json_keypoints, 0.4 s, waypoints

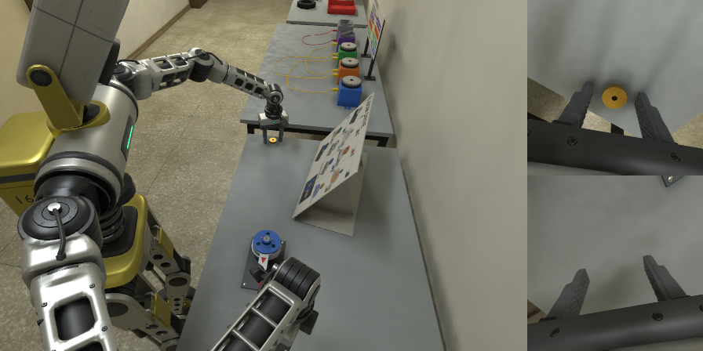R 380 -322 133, 0 0 -100, 64 77 0, 70. L 505 447 15, 0 0 -100, -100 -5 0, 54. Base. Camera 293 -525 786, 12 70 -70, 98 -18 0
{"right": {"points": [380.0, -321.6, 252.6, 351.3, -356.3, 132.6, 409.2, -287.0, 132.6]}, "left": {"points": [504.3, 447.2, 134.7, 467.8, 445.2, 14.6, 541.6, 449.0, 14.8]}, "base": [0.0, 0.0, 0.000]}

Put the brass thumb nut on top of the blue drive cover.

{"left": {"points": [504.4, 447.7, 134.7, 485.5, 446.7, 14.6, 524.2, 448.7, 14.7]}}
